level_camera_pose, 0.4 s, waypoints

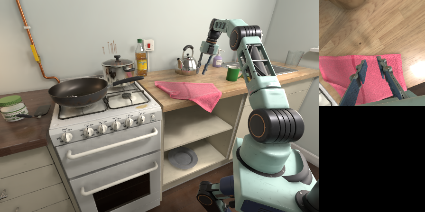R 282 293 1054, -19 98 7, 98 19 6, 33. Camera 1287, 0 47 88, 100 0 0
R570573514481598507598519506033

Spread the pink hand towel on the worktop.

R594572514499600507598500519036
